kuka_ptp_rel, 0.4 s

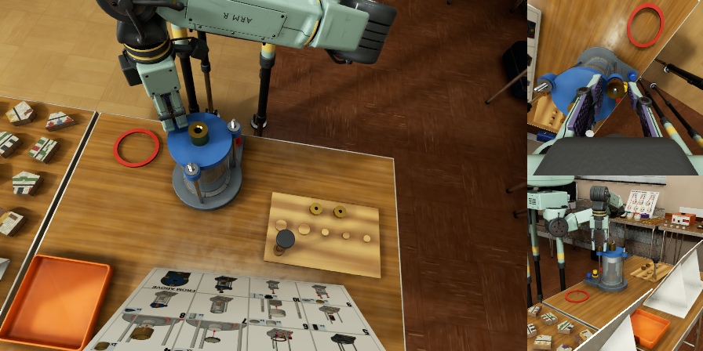R joints -60 101 60 129 62 106 166, 544 -34 983, 0 1 -100, -88 -47 -1, 41. Torso joints 615. Base. Camera 883 134 1457, -43 4 -90, -8 99 8

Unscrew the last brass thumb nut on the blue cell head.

PTP_REL {A1 -0.07, A2 -0.15, A3 -0.06, A4 0.01, A5 0.00, A6 -0.04, A7 0.08}
GRIP(18.4)
